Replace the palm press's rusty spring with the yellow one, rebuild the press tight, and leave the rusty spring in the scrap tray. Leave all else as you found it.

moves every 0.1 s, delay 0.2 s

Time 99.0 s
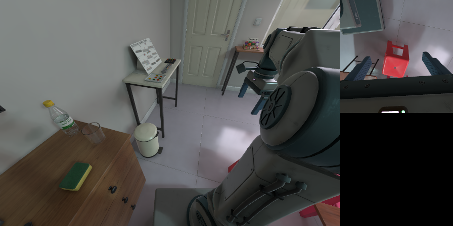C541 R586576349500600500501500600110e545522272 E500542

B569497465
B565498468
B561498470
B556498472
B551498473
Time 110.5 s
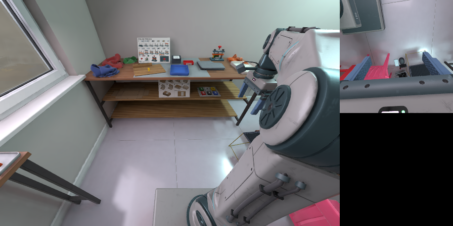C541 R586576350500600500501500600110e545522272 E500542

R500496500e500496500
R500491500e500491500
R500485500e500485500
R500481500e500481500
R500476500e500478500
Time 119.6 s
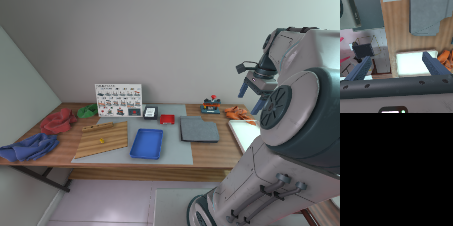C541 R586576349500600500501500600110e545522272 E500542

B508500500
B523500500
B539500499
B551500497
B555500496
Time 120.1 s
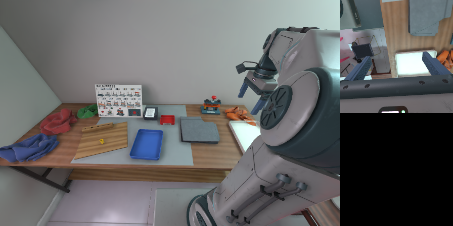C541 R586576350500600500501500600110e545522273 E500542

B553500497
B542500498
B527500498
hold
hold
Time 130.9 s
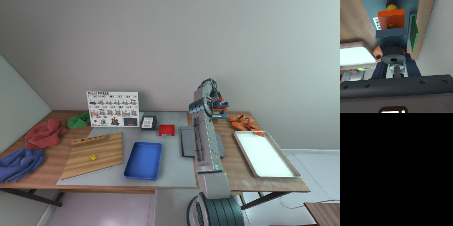C542 R604646435557582496506500600036e539588354 E500542

hold
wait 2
B499500500
B497500500
B495500500
B494500500
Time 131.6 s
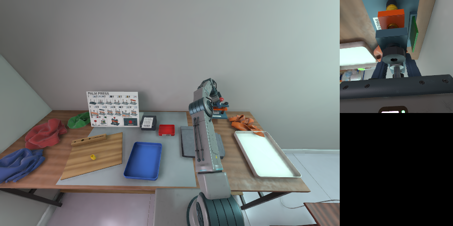C542 R604646434557582496506501600036e539588354 E500542

B492500500
B491500500
B490500500
B490500500
B489500500
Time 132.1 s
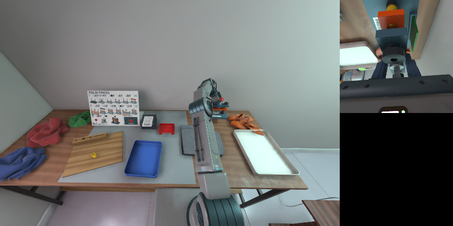C542 R604646434557582496506500600036e539588354 E500542

B489500500
B489500500
B490500500
B491500500
B492500500
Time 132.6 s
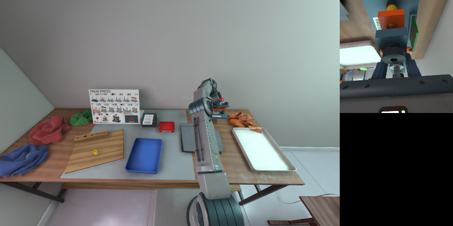C542 R604646434557582496506501600036e539588354 E500542

B493500500
B494500500
B496500500
hold
hold
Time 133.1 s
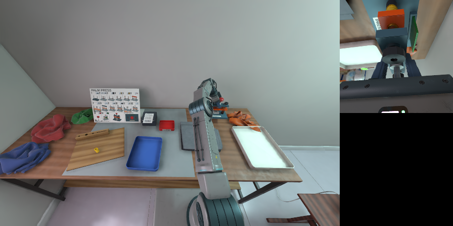C542 R604646434557582496506501600036e539588354 E500542

B498500500
B497500500
B495500500
B494500500
B492500500
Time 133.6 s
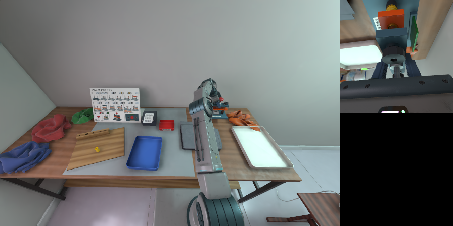C542 R604646434557582496506500600036e539588354 E500542

B491500500
B490500500
B489500500
B489500500
B489500500
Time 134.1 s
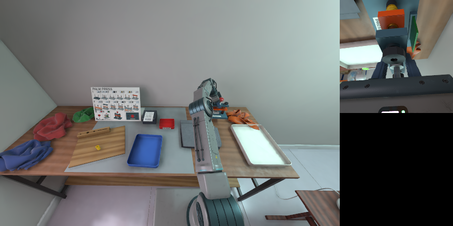C542 R604646434557582496506501600036e539588354 E500542

B489500500
B490500500
B491500500
B492500500
B493500500
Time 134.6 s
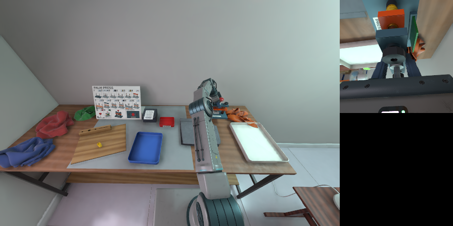C542 R604646434557582496506501600036e539588354 E500542

B495500500
B497500500
hold
B499500500
B497500500
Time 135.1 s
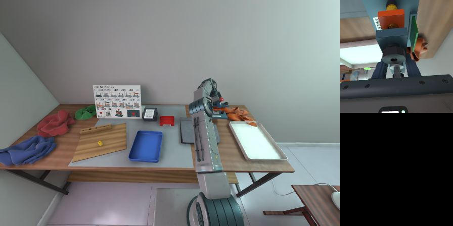C542 R604646434557582496506501600036e539588354 E500542

B494500500
B492500500
B490500500
B490500500
B491500500
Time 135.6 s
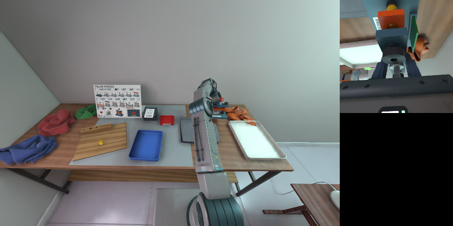C542 R604646434557582496506501600036e539588354 E500542

B493500500
B494500500
hold
hold
hold
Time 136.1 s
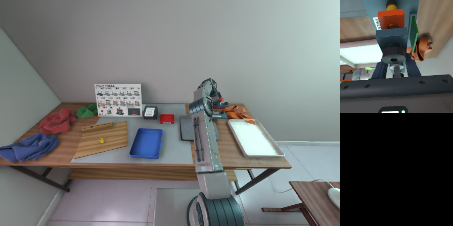C542 R604646434557582496506501600036e539588354 E500542

hold
hold
R497489497
hold
R497489498
R493487495
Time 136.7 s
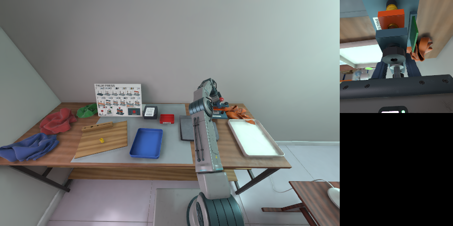C542 R604646434557582496506501600036e539588354 E500542

R488488490
R480488484
R474488479
R471487476
R471487474
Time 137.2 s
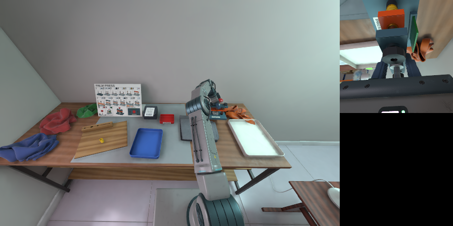C542 R600647431558582497506500600036e533584352 E500542

R472487474500499499500
R473488475
R473488475
R472489475500500500500
R472489475
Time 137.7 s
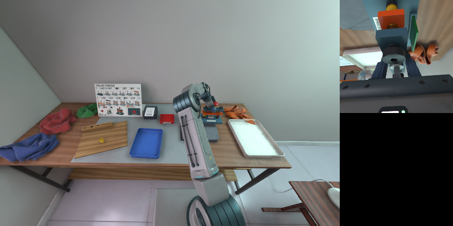C542 R588647420558581497504500600036e518572344 E500542

R472489475
R473488475
R473489476
R473489476500499499500
R473490476
